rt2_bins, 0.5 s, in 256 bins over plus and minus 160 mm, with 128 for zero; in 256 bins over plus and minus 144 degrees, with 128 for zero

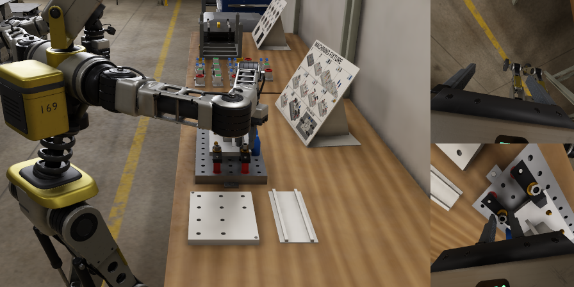R 389 -337 100, 0 0 -100, -29 96 0, 27. L 322 321 182, 0 0 -100, 0 -100 0, 110. Base. Camera -603 -1215 690, 64 65 -41, 72 -70 2

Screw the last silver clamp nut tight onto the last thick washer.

0 128 128 128 128 128 123 255 128 128 128 128 128 128 0 128 128 128
